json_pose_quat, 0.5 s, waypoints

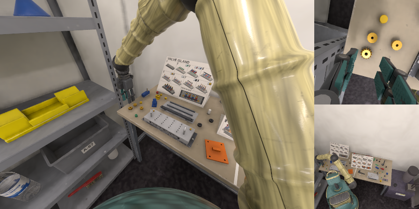R 705 199 95, 0 0 -100, -58 -81 0, 43. Base. Camera 136 1 501, 78 1 -63, 1 -100 0
{"arm": {"position": [0.705, 0.199, 0.095], "rotation": [0.002, -0.952, 0.306, 0.000], "gripper": 0.043}, "base": [0.000, 0.000, 0.000]}

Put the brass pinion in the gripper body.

{"arm": {"position": [0.706, 0.200, 0.021], "rotation": [0.000, -0.963, 0.269, 0.002]}}
